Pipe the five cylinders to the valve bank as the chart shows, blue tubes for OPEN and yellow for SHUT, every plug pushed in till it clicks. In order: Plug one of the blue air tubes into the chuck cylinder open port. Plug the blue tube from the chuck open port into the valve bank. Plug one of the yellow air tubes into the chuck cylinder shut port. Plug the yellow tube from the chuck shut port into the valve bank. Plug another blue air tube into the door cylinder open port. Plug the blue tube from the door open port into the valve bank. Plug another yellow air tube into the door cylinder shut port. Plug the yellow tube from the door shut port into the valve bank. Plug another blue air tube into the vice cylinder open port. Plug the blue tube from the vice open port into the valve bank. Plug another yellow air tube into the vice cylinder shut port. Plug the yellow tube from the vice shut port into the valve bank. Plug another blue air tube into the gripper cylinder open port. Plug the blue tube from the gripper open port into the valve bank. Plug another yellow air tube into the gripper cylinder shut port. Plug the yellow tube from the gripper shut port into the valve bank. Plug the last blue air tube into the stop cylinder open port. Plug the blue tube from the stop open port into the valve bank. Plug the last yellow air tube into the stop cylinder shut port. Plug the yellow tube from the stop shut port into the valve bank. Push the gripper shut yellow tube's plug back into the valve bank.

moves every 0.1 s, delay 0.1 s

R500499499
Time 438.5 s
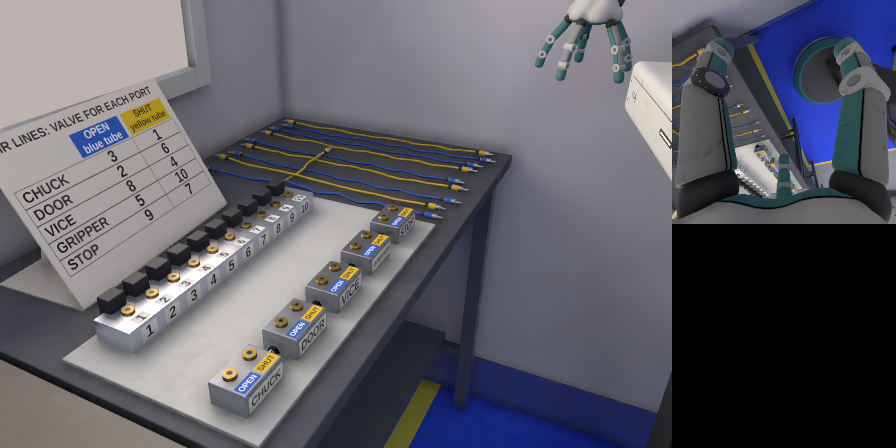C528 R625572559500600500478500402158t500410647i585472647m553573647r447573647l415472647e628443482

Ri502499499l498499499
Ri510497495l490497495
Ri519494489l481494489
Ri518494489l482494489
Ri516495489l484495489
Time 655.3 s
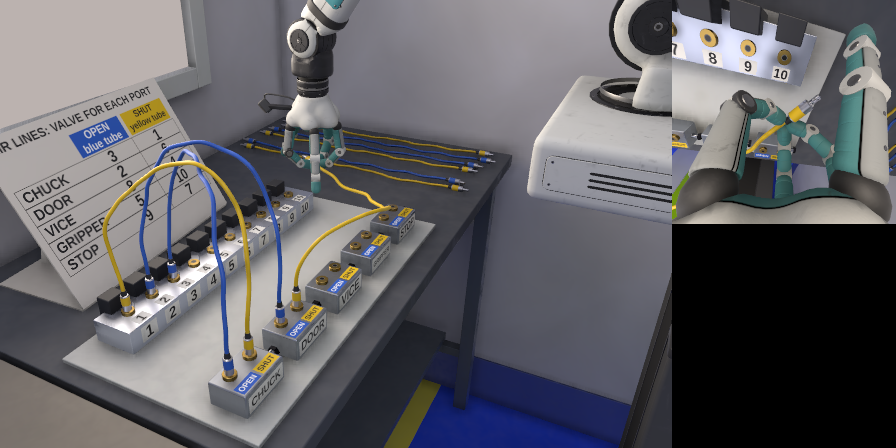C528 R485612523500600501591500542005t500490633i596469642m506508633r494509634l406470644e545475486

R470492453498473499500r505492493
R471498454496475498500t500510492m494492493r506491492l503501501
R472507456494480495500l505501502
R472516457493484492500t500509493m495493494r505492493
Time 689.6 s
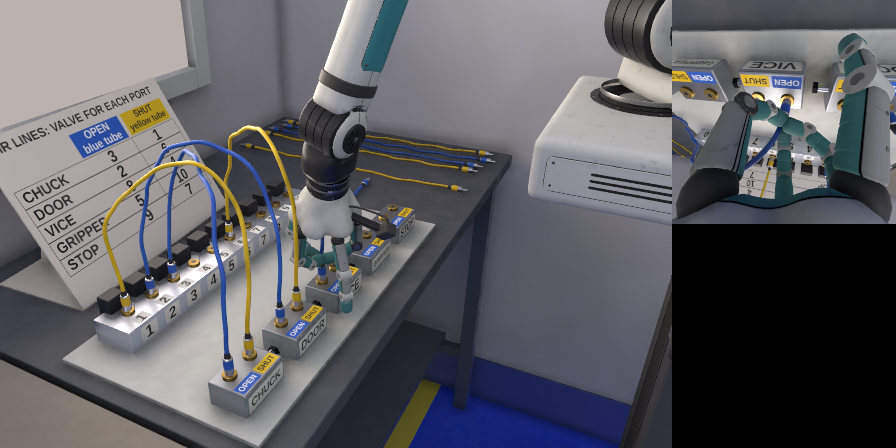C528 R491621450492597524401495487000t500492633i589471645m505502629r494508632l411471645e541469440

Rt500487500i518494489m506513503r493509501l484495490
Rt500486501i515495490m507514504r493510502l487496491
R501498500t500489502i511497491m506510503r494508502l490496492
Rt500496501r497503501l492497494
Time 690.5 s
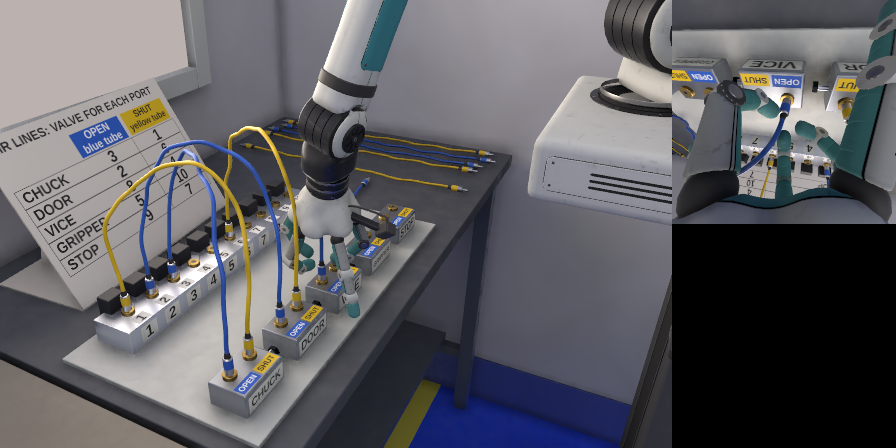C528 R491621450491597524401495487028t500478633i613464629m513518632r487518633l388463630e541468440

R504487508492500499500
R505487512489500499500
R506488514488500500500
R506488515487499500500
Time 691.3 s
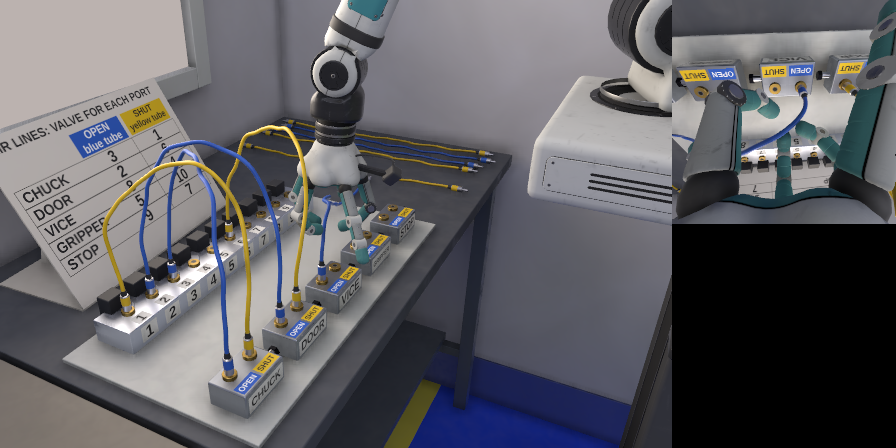C528 R495610459493600494401492489028t500478633i613464629m513518632r487518632l387463629e551459456

R521471543500512498500
R519479542505522495500
R514489541506531494500
R509498539504538495500
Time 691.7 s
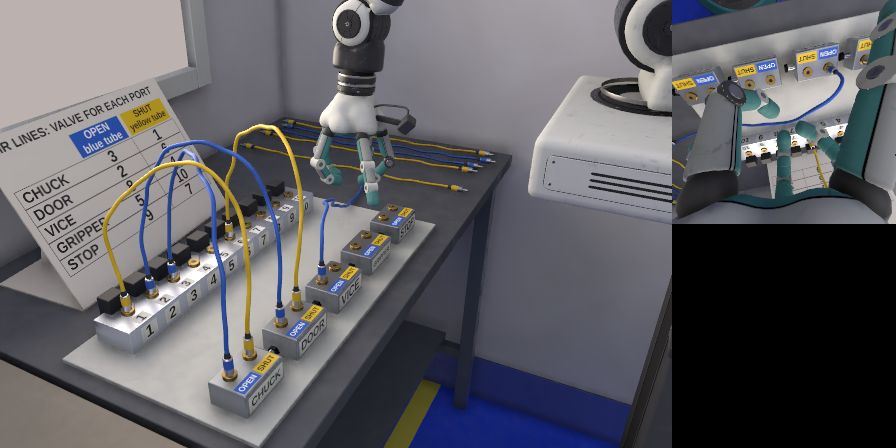C528 R504599478493599491401494509028t500478633i613464629m513518632r487518632l387463629e563453463

R506505536502543497500
R505509534501545498500
R504510533501545499500
R504510533501544499500
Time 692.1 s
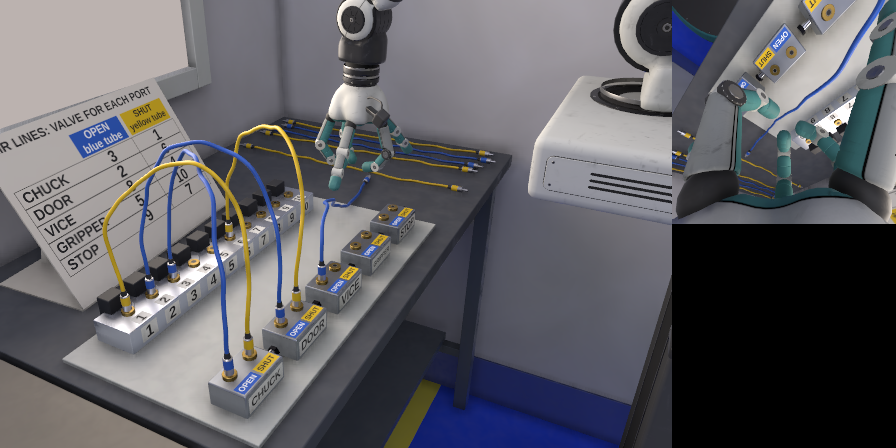C528 R506600494496600498425498566028t500478633i613464629m513518632r487518633l387463629e562455469

R505509532501544499500
R505509533500545499500
R504509533500545500500
R504510533500545500500
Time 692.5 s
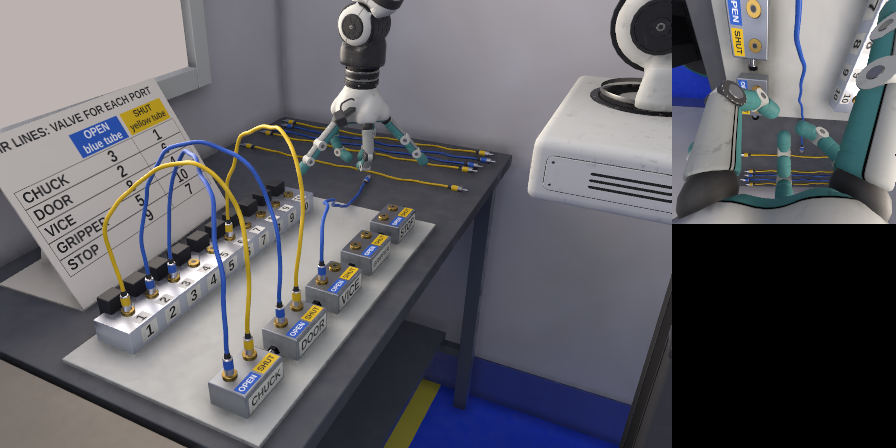C528 R508605509497600500484499599028t500478633i613464629m513518632r487518632l387463629e559459477

R505509532500544499500
R505509532500544499500
R504509533500545500500
R504509533500545500500
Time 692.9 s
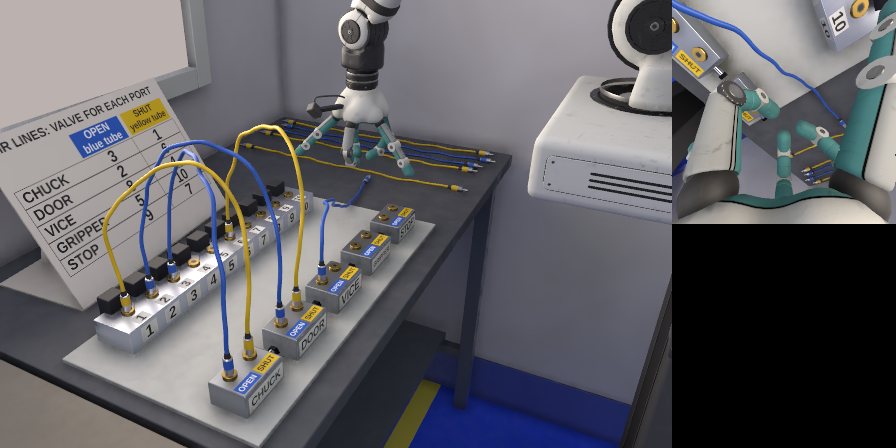C528 R509609523499600501551500586028t500478633i613464629m513518632r487518632l387463629e557464485

R504509532500544500500
R504509532500544500500
R505509533500545500500
R505510532500545500500
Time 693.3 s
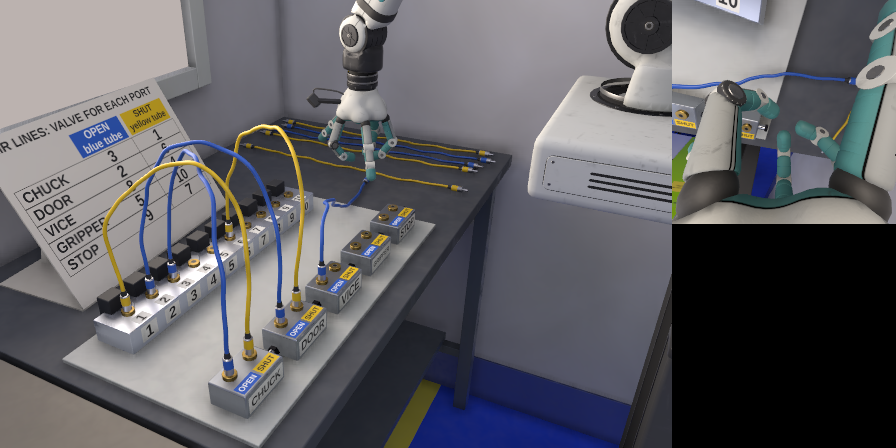C528 R510614538500600501594500534028t500478633i613464629m513518632r487518632l387463629e556471494

R504510532500544500500
R504513531500538501500
R504518529500530501500
R504524526500518500500
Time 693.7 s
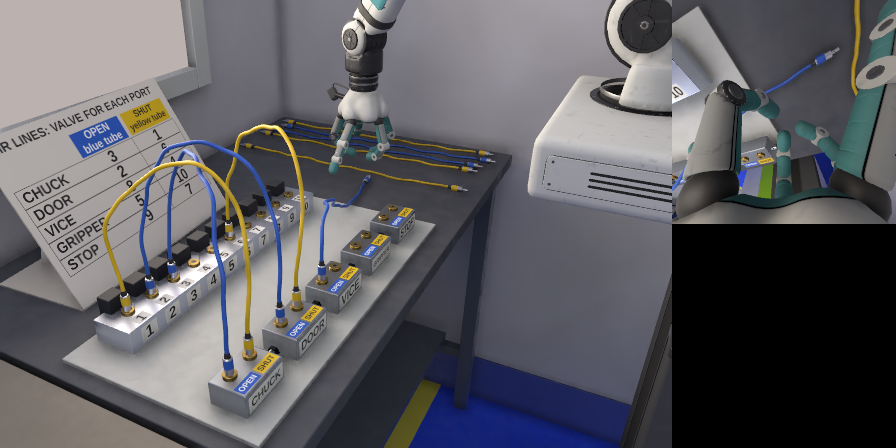C528 R512619553500600500595500470028t500478633i613464629m513518632r487518632l387463629e556479503

R503529524501508500500
R502522516
R502508506
R501500500
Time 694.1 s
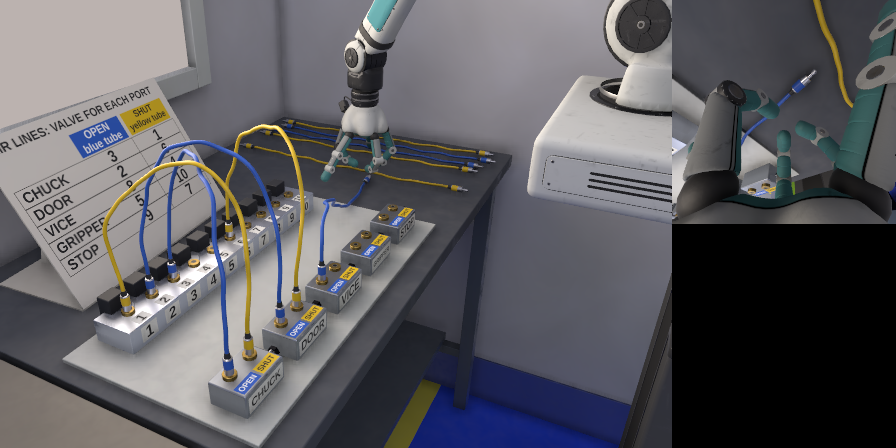C528 R513630563500600499588500453028t500478633i613464629m513518632r487518632l387463629e555490511

R501499499500500500500
hold
R500499500
hold
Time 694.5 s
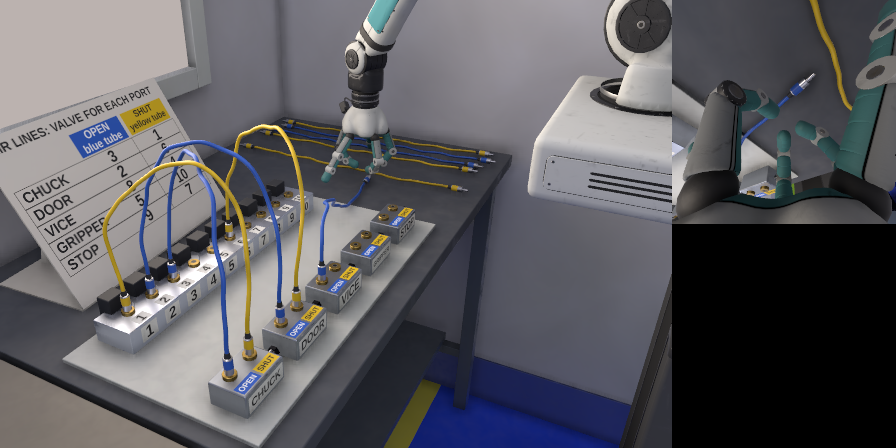C528 R513631563500600499588500453028t500478633i613464629m513518632r487518632l387463629e555491511

R501509501500495500500
R502522503501488500500
R502525503501488501500
R502519503500492501500
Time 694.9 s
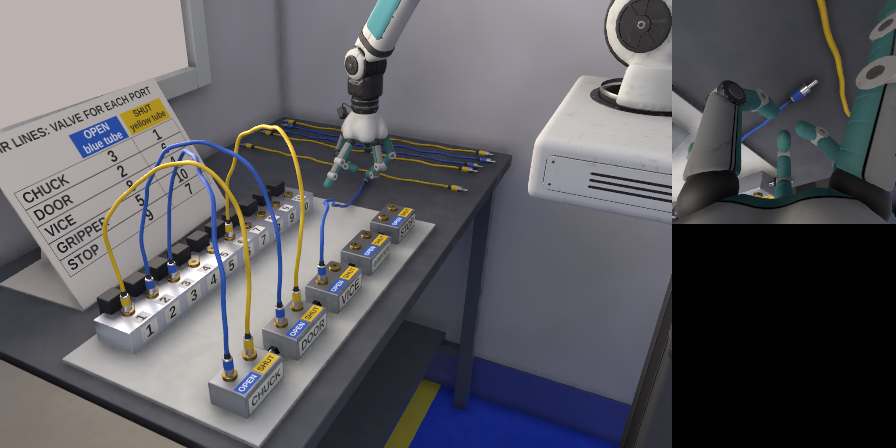C528 R513635564500600500592500461028t500478633i613464629m513518632r487518632l387463629e554495512

R502513501500496500500
R501509500
R500505499
hold
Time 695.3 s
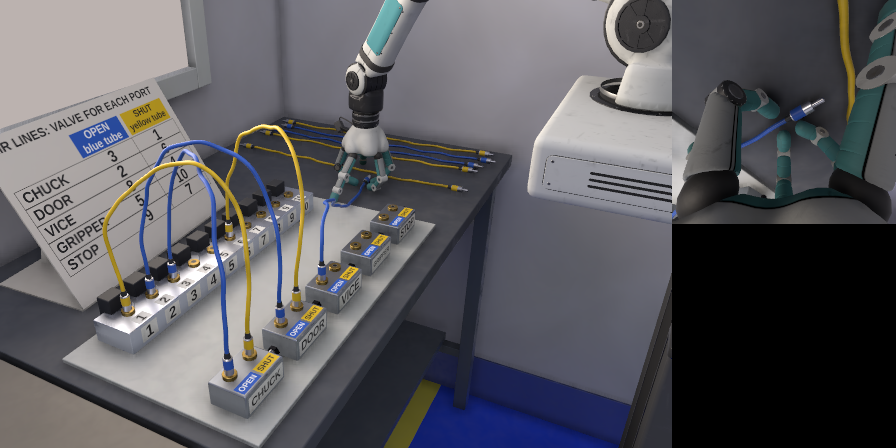C528 R513642565500600500595500469028t500478633i613464629m513518632r487518632l386463628e553500515

Rl502500502
hold
Rl503500503
Rm500500501
hold
Rt500504500m498497500r502497500l502500502
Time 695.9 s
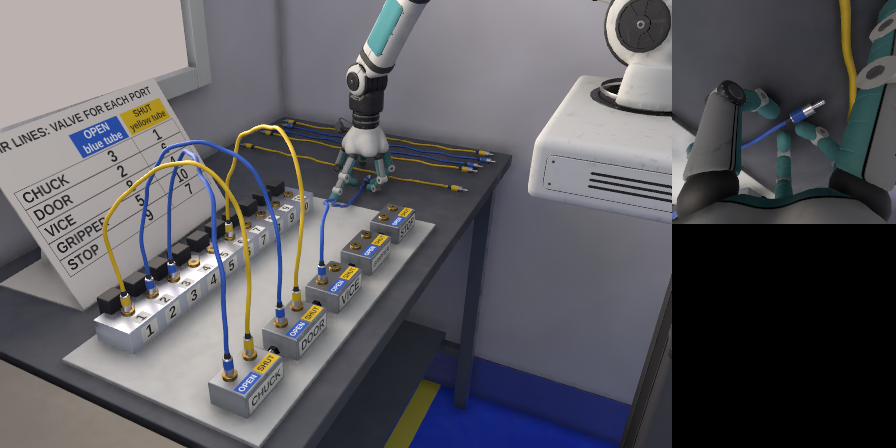C528 R513643565499600499595501469028t500478633i613464629m513518632r487518632l386463628e553500515

Rt500505500m497496500r503496500
Rt500505500
Rt500505500m497496500r503496500
Rt500505500m497496500r503496500
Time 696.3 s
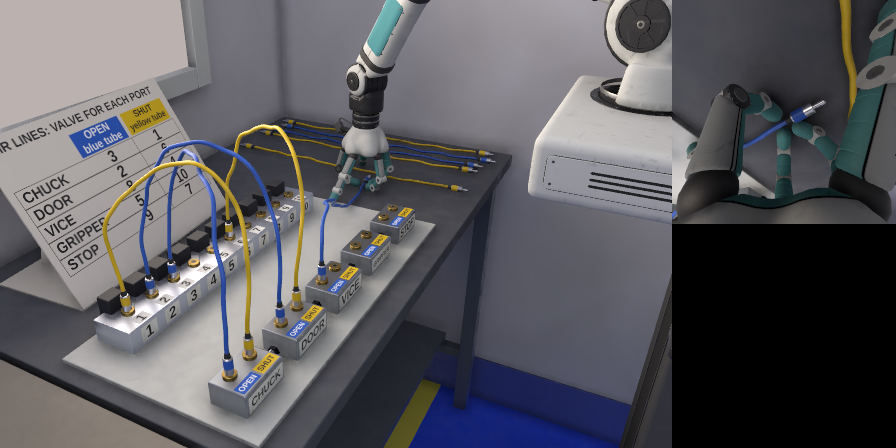C528 R513643565499600499595501469019t500483632i613464629m510514632r490514632l386463628e553500515

Rt500505500r503496500
Rt500505500m497496500r503496500
Rt500505500m497496500r503496500
Rt500505500r503496500
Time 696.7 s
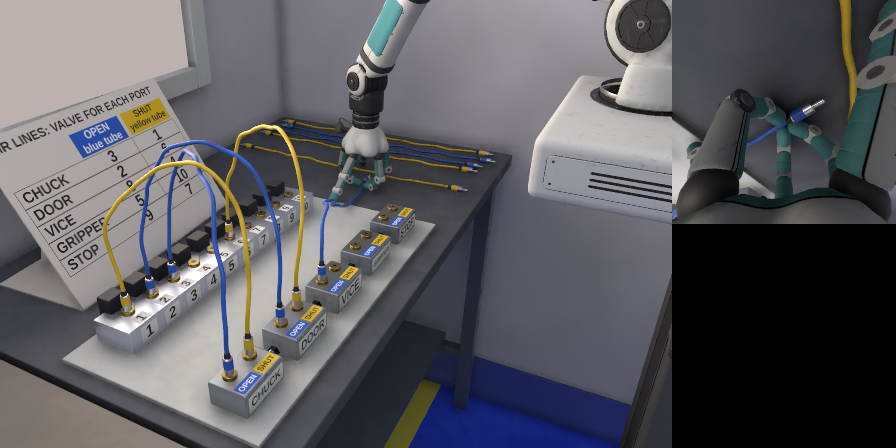C528 R513643565499600499595501469008t500489633i613464629m507510632r493510633l386463628e553500515

R501502499t500505500m497496500r503496500
Rt500500499m496495500r501499499l501500501
Rt500502498m499498498r502498498
Rt500506496i497500502m497496496r504495496l502501502
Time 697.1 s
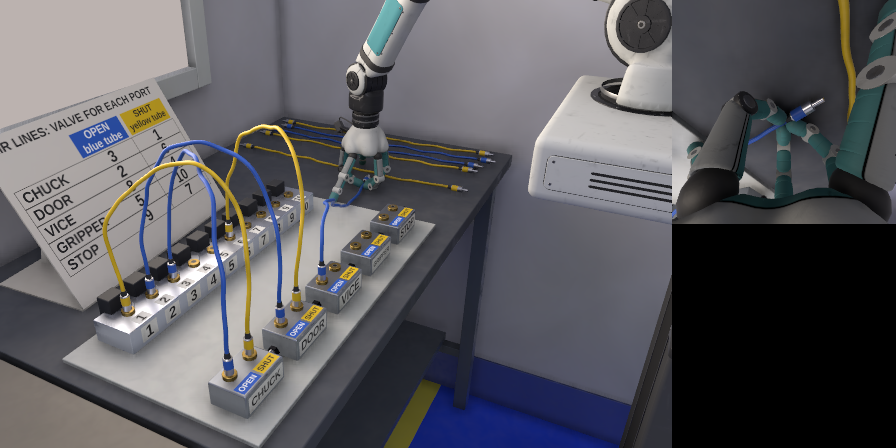C528 R513642565499600500595501469005t500490634i613464629m506508634r493509634l386463628e553500515

Rt500511493i494502505m495494494r506492494l506502505
Rt500512491i494502505m494492492r507491492l507502507
Ri494502505l506501505
R502496499i494502505m494492493
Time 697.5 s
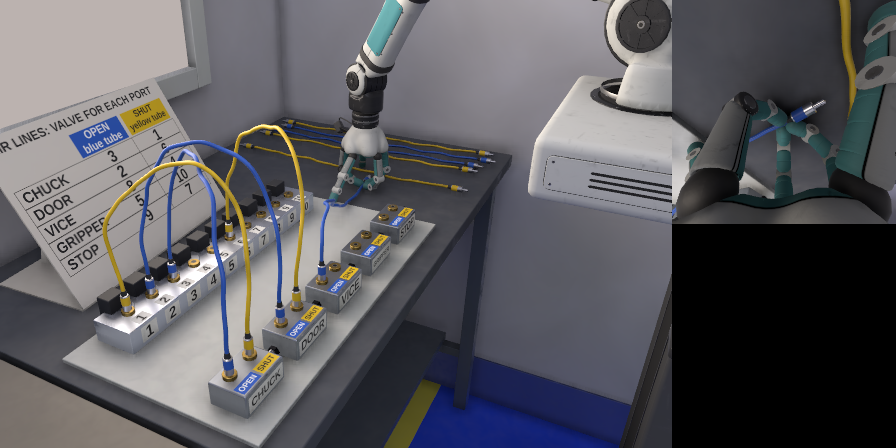C528 R513642565499600499595501469004t500492633i608465633m506508633r493509633l386464628e553500515

R502488498i494502505
R502477499t500510492i494502504r507491493l506502505
R501468499t500507494i494502504m496495495r505494495l506502505
R500462497500498500500t500505496i493502504m497496496r504495496l506502505
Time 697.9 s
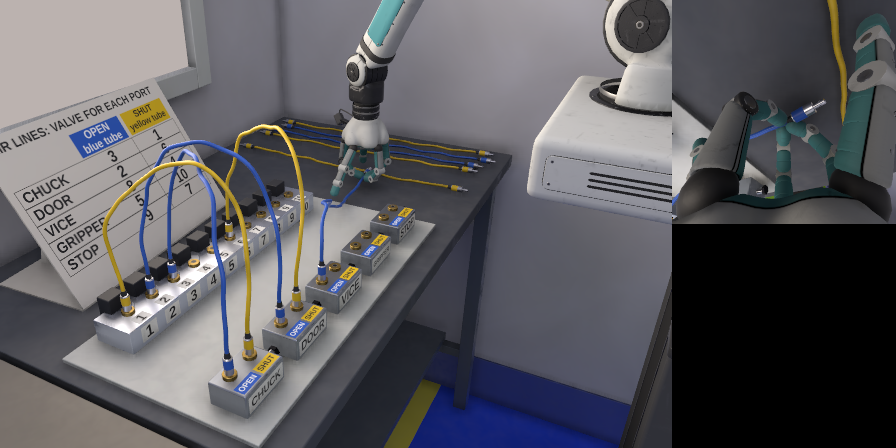C528 R513636565499600500595500468003t500492633i601467638m506508633r493509633l392465634e554496513

R497460495500496500500i493502504l506502505
R491463486500490500500i493502504l506502504
R483469475500481500500i493502503l506502504
R475476465500472499500i495502503l506502504
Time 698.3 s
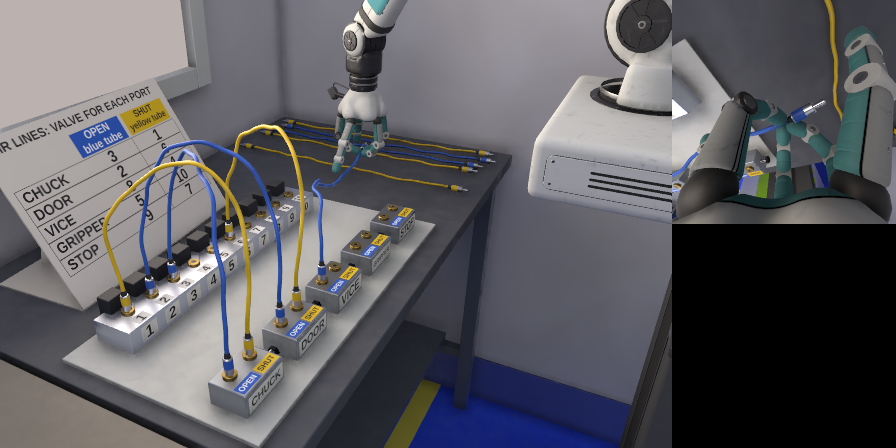C528 R510619560499600500598501480004t500492633i593470643m506509633r493509634l400467639e556484507

R469482456500465499500t500506495l507502504
R465486451500462500500t500507495m496494496r505494495l505502503
R465486450500461500500t500508494i499500500m495494495r506493494
R465488450499461500500t500509493m495493494r506492493l503501501
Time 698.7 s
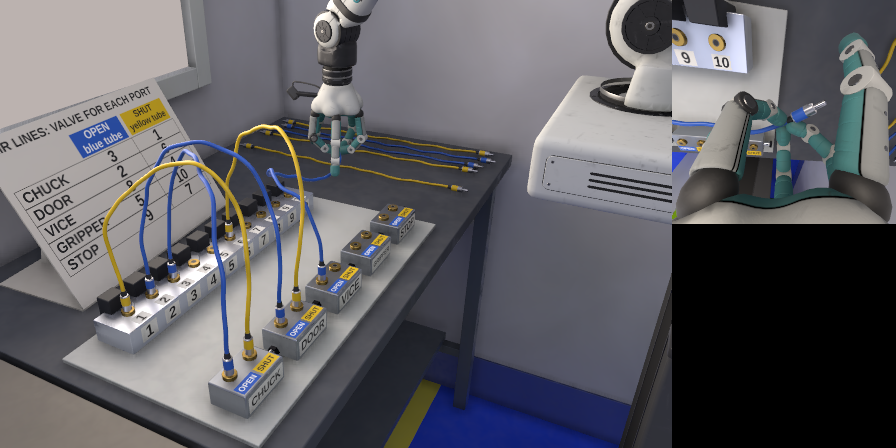C528 R496612541500600501594500534004t500492633i589471645m506508633r493509634l407470643e551477496

R465492451497463499500t500510492m495492493r507492493
R465500453495469497500t500511491r507492492l502501501
R466510454493474494500m494492493l502501501
R467519455492479490500t500510492
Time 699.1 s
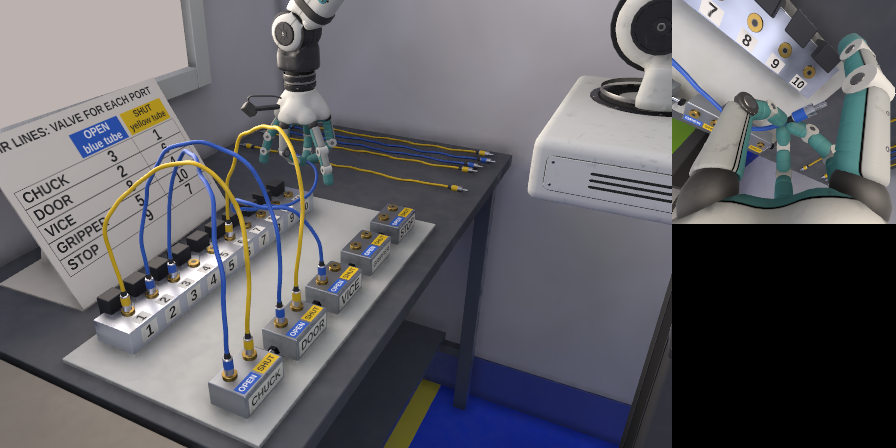C528 R480610519505600497564500576003t500492633i589471645m506508633r493508633l409471644e544476485

R468525457492484488500t500507494m496494495r505494494
R478520470494490491500t500505496m498496497r504496496
R492508488497496497500
hold
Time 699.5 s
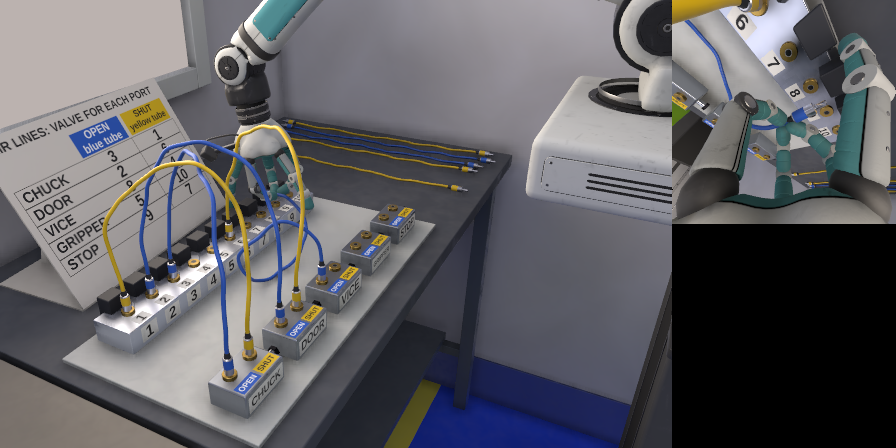C528 R469619503521597490546499589004t500492633i589471645m506508633r493509634l411471645e530493480

R503498501
hold
hold
Rt500506495m497495496r505495495
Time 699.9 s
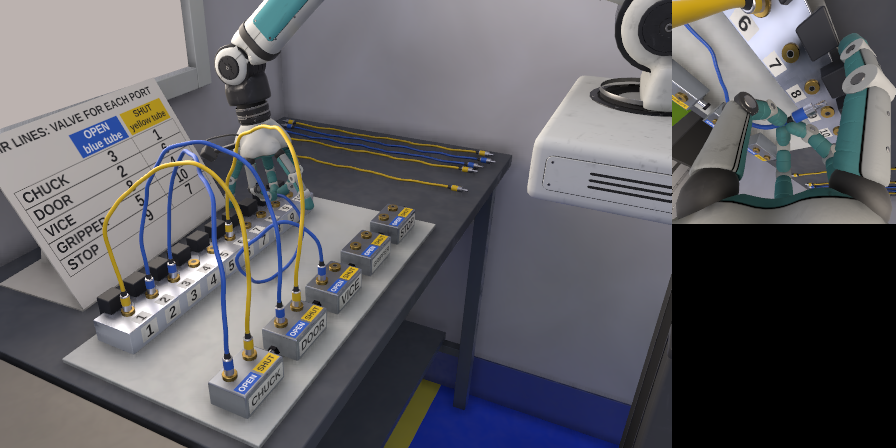C528 R469619503520597489547500588004t500492633i589471645m506508633r493509634l411471645e529493480

Rt500506496m497496497r504495496
R501502500499501499500t500505496m498496497r504496496
R501510501497504498500i501499500l499500499
R501517501496506498500t500504497i503499499r504496497l498499499
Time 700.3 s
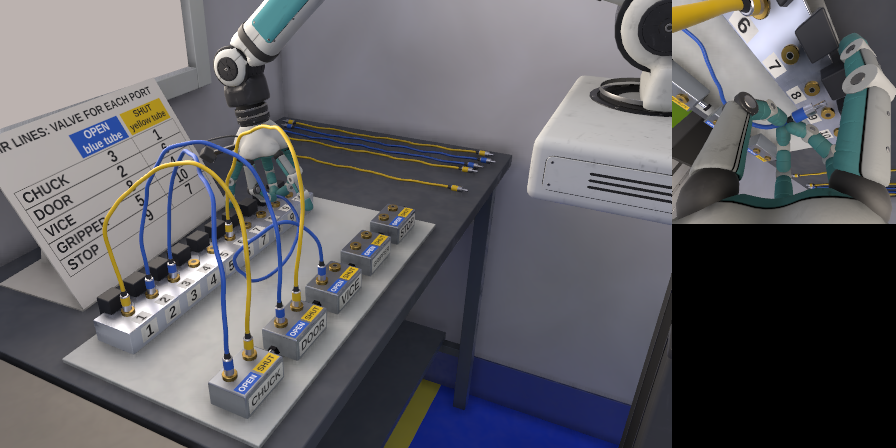C528 R469620503521597488548500588004t500492633i589471645m506509633r493509634l411471645e529494480

R501515501497504499500i504499498m498497498l496498498
R500508499i504499498l495498498
R497502496i504499498r503497497l496499498
R494500495i504499498l496499498
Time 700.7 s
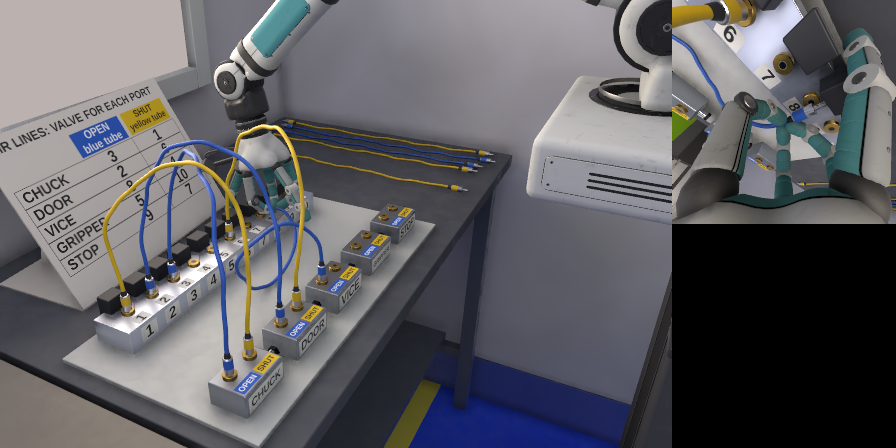C528 R468626503522596484552503585004t500492634i593470643m506509633r493508634l406469643e527500482

R494499498i503499498l497499498
R495498502
R496496503501500501500t500505496m499496497r504496496
R497494504502499503500i499500501m499495497l502501501
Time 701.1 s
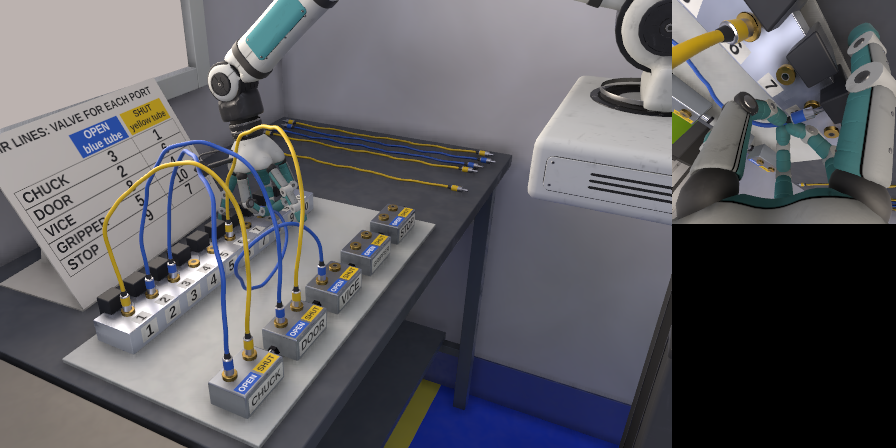C528 R466626501522596484552502585004t500492634i597469641m504510633r493508634l403469641e526502481

R497491504503499504500t500506495i496501502l504501502
R496489505503499504500i494502503m499494496r505495495l505502503
R495488505504498505500t500507495l505502503
R494488505504498506500i496501502
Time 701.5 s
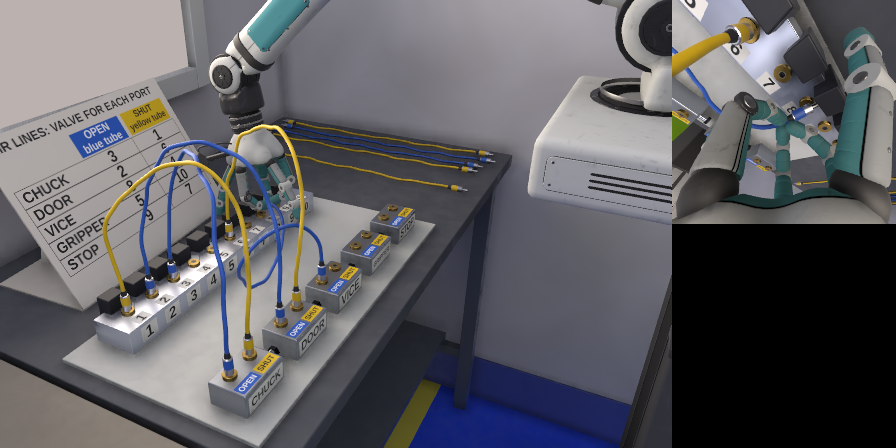C528 R465623503517598488551501586004t500492634i593470643m504510633r493508634l407470643e527498480

R494488505504498506500m498494496l503501501
R493490506504498506500t500506495m499495496r504496496
R492491506504498506500t500504496i501500500m499496497r504497497l499500499
R491494507504498506500t500504497i503499499l497499498
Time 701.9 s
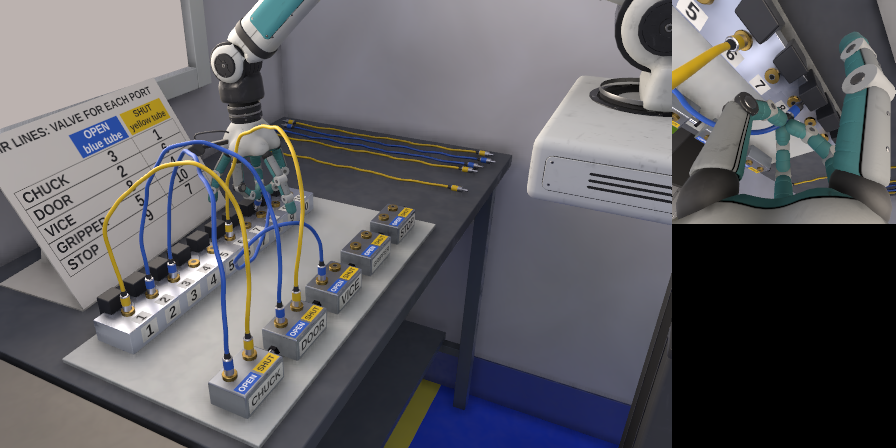C528 R461619505509599495548501588003t500492633i590471645m504509633r493508633l411471645e529493479

R490496507504498507500l496498498
R491497506503499506500t500504497i502499499
R496498504m499498499
R500499502t500504497
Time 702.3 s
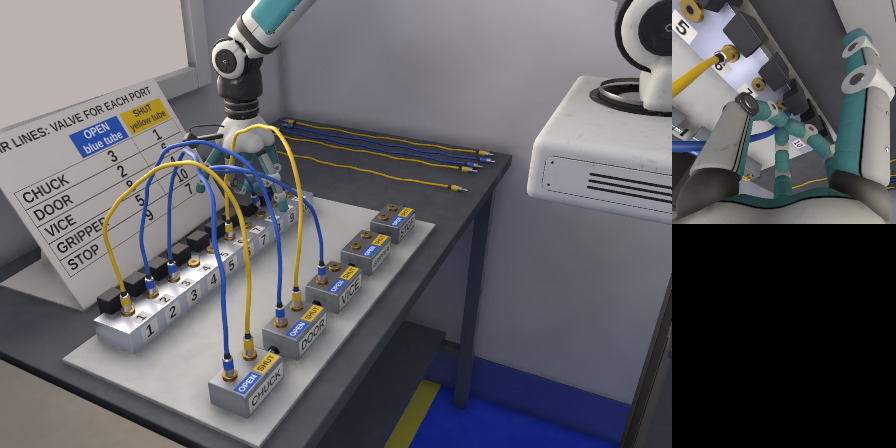C528 R456618508501600499547500589002t500493633i593470644m505506631r491508634l407469643e530491478

Ri499500500l501501501
Ri499501500
Rt500505496m498497498r507495495
Rt500509492i502500499m496494495r510492491l499500499
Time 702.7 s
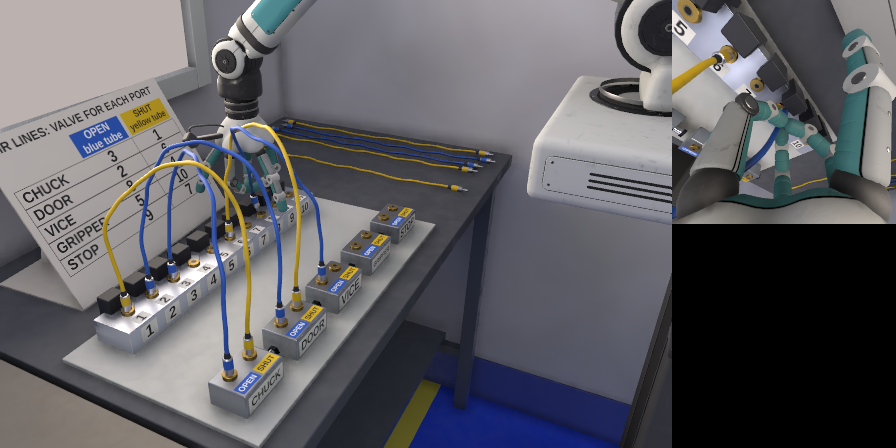C528 R456618508501600499547500589002t500493633i592470644m505506631r490508634l407470643e530491478

R502497500t500512489i501500500m494492492r511490488l500499500
R506490498500501501500t500512489i499500501r512489488l501500501
R509484497499504500500t500513489i497501502l503501501
R510483499498511499500m494492492r512489488l503501501
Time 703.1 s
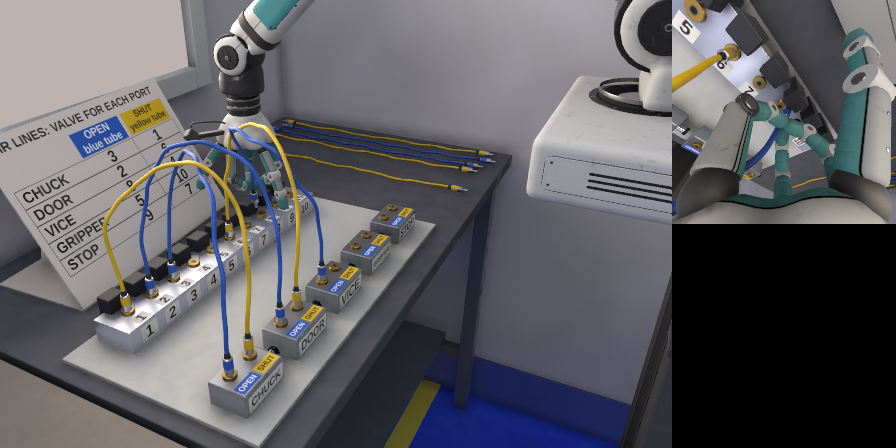C528 R457615507500600499548501588000t500494632i592470644m504505631r491508634l407470644e531489478

R510486503496520498500i498501501l502501501
R509488506493530497500t500513488r512488487
R508490508491537497500t500514487i499500500m493491490r513487486l501500501
R508492509491540499500t500515485i499500500m493490489r513486485
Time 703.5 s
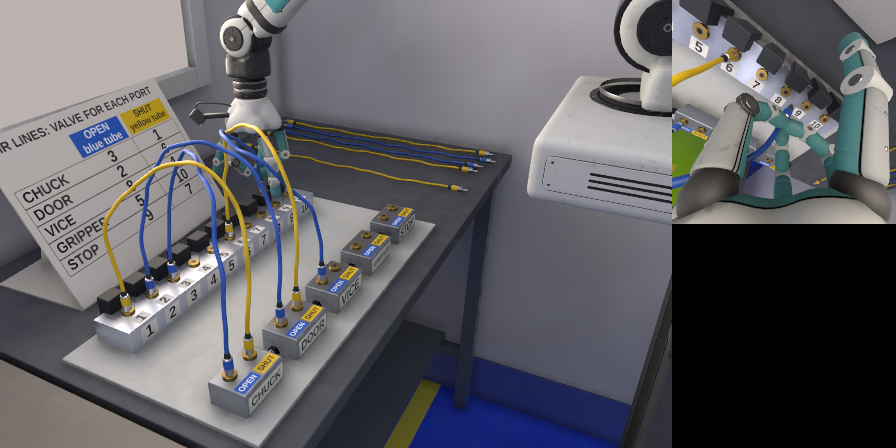C528 R461609508502600491576504565000t500494632i590471645m504505631r491508634l410471645e534485480

R508495508491538500500
R507500506493530500500t500515486
R504505505495521501500
R503512503497511501500
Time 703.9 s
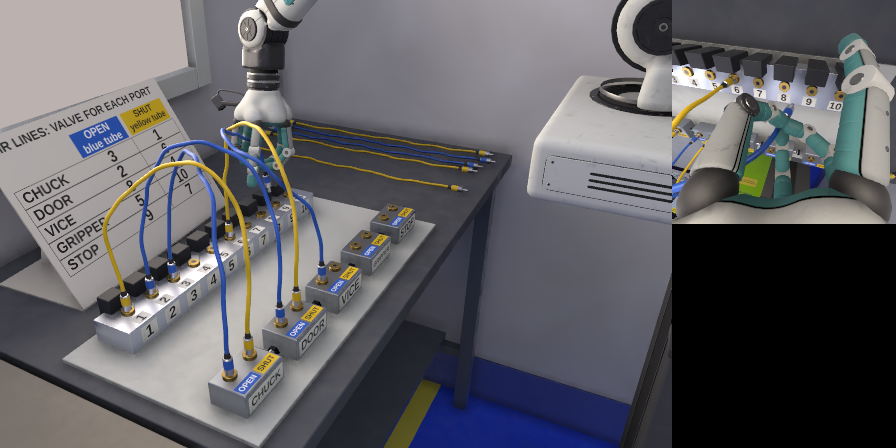C528 R463609511495598480598509518000t500494632i589471645m504505631r491508634l411471645e537484485

R502515501499504500500
R501510500
hold
R502499500500500501500
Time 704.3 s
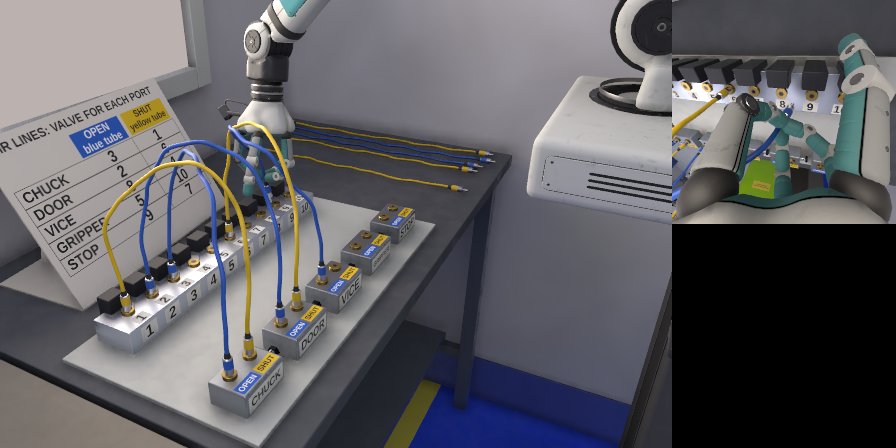C528 R463614512493598479599509510000t500494632i589471645m504505631r491508634l411471645e536487486

hold
hold
R500499500
R497502498497499505500
